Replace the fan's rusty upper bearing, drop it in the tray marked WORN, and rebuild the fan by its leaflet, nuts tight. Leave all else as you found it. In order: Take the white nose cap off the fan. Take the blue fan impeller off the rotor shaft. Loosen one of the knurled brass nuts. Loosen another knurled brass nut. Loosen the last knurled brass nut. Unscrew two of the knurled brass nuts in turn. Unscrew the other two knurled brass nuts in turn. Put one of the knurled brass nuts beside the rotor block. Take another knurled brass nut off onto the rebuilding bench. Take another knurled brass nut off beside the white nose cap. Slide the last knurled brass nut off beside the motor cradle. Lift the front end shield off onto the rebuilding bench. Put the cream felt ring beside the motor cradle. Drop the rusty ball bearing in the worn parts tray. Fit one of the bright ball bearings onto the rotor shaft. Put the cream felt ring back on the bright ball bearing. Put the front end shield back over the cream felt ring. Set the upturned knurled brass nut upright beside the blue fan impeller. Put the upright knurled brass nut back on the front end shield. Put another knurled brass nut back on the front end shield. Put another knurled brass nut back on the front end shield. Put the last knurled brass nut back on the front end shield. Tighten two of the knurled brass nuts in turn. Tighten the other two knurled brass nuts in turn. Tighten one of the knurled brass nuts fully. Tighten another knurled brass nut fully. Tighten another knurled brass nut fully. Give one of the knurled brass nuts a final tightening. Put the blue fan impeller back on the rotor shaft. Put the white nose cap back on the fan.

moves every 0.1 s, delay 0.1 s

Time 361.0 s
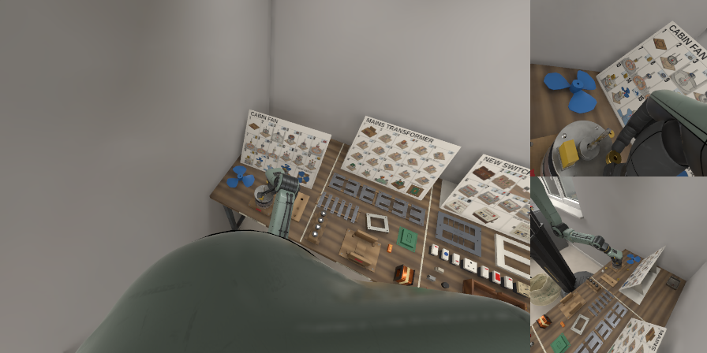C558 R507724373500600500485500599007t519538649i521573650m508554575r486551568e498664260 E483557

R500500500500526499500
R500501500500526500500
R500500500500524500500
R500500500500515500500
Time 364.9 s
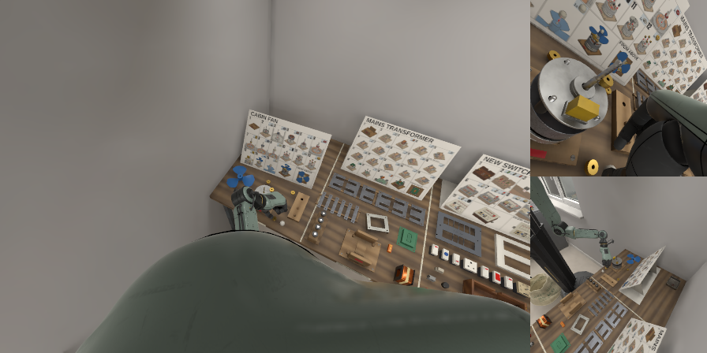C558 R510736347517596478580500560016t519531649i520581650m508552589r487549580e492665254 E483557

R500511500
R500505501
hold
hold
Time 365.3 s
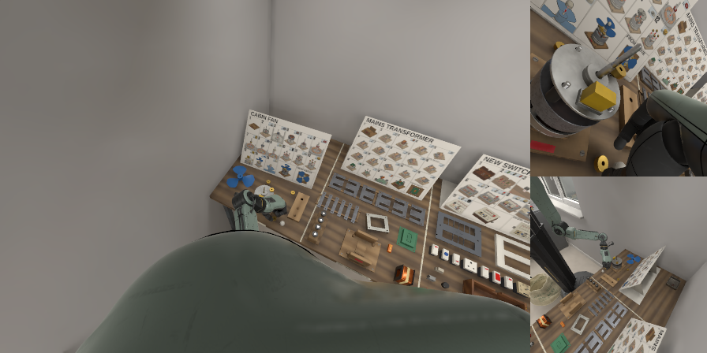C558 R510741346517596478580500560016t519531649i520581650m508552589r487549580e492665255 E483557

R499506499
R498513498
R498514499
R499511500
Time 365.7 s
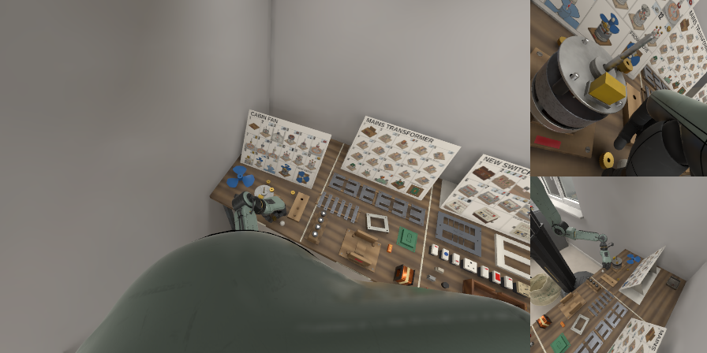C558 R510744346517596478580500560016t519531649i520581650m508552589r487549580e492665255 E483557

R500506500
hold
R500500499500501501500
Rt500503500i500499500
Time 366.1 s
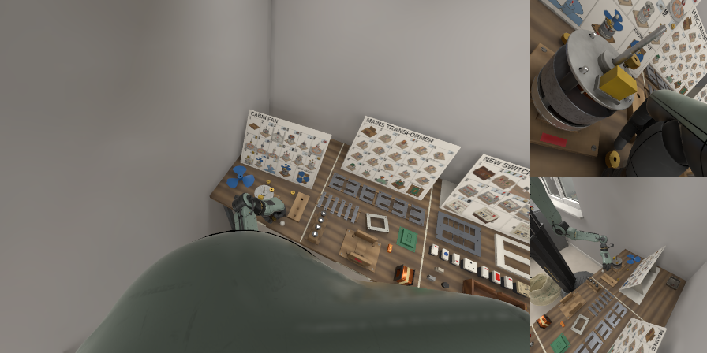C558 R510746346517596478580500560016t519531649i520581650m508552589r487549580e492665256 E483557

R500501500500500500500t500506500i500495500
Ri501492500
Rt500505500i500495500
Rt500505500i501494500
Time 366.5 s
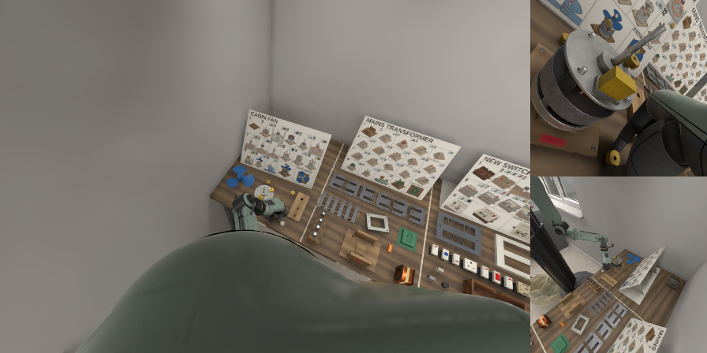C558 R510746346517596478580500559009t519536649i521577650m508552589r487549580e492665256 E483557

Rt500505500i501495500
Rt500503499i501495499r500500499
Rt501507497i502491497m500500497r500500497
Rt501510496i502487495m500500496r500500496
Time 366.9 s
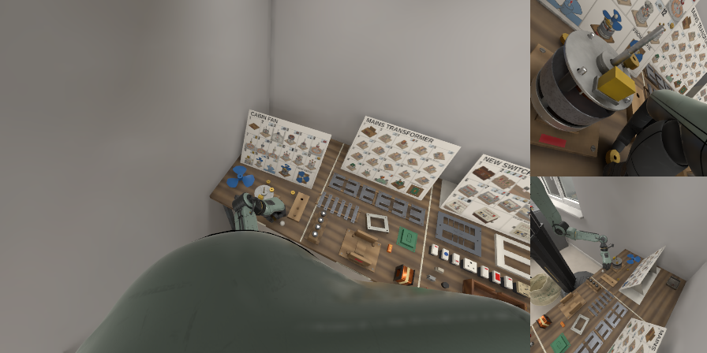C558 R510746346517596478580500559007t519538649i521575651m508552589r487549579e492665256 E483557

R500498499
R500485500t501512497i501489497m500500496r500500497
R500470501t501509498i501493499m500500496r500500497
R500456500t501508498i501495499m500500496r500500497
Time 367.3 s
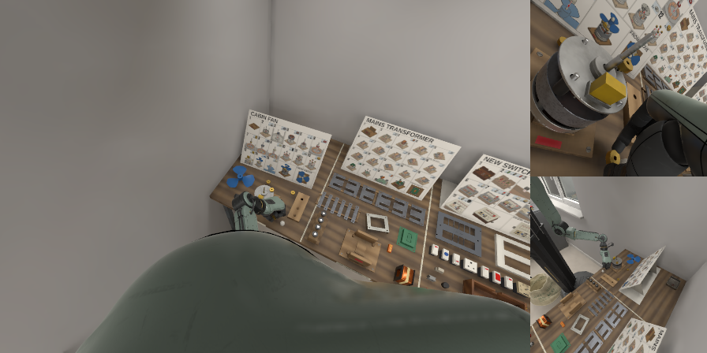C558 R510742346516596478580500559006t519538648i521573650m508552584r487549575e492665255 E483557

R499447500t501508498i501492498m500500496r500501497
R497445505t501509498i501490497m500500496r500501497
R494447513499499500500t501510498i501489497r500501497
R488454525499492500500t502511497i502488496m500501497r500501497
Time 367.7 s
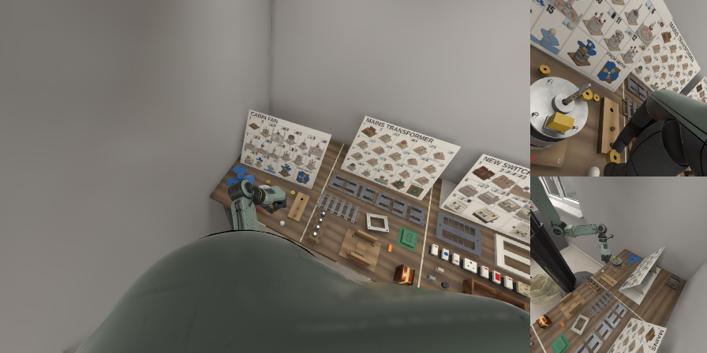C558 R509719348516596479580500560006t519538648i521574650m508552579r487550571e492665253 E483557

R483463536499484500500r500501497
R479474544500480500500t501510497i501491497m500501498r500501498
R477485546500479500500t501509498i501492498r500501498
R479498542500480500500t501510498i501491498
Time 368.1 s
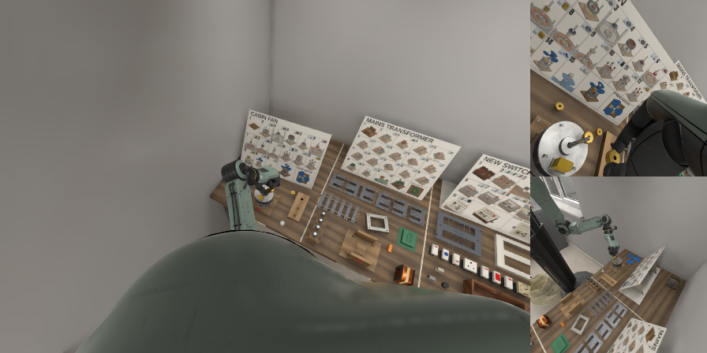C558 R501705364521596483564500577006t520538648i521574650m508554576r486551568e490663263 E483557

R483509535501483500500t501511497i501489497
R488519524501490500500i502488497
R493525514t501511497
R496528507
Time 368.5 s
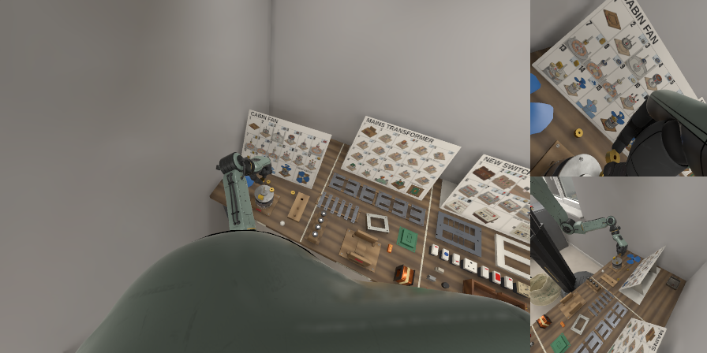C558 R495710378525596486547500588006t520539649i521574650m508554576r486551567e488661272 E483557

R498527503501500501500
R500520500
R500512499
R500506500t501509498i501490497
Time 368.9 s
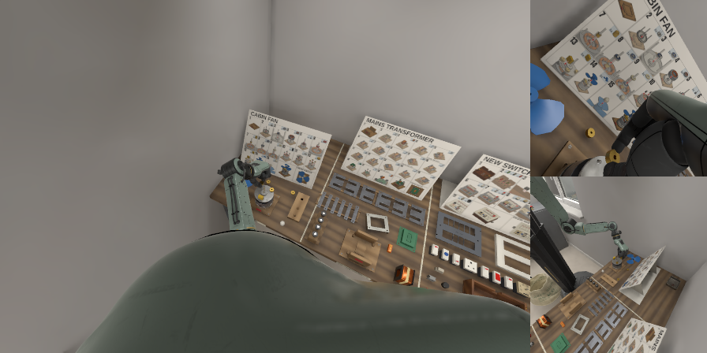C558 R494720379524596487547500588006t520539649i521574651m508554576r486551567e487660274 E483557

R500502500t501506499i501494498
Rt501505499i501495498m500500501r500500502
Rm500500502r500499503
Rm500500503
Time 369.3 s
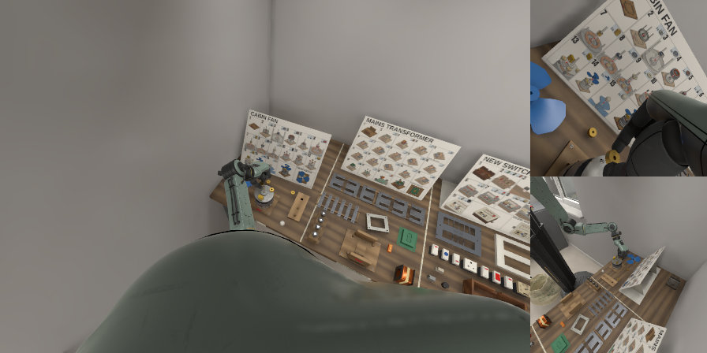C558 R494721379524596487547500588007t520538649i521574650m508554576r486551568e487660273 E483557

R500503499i500495499r500499502
R500506499
R499507499
R499505500500502500500
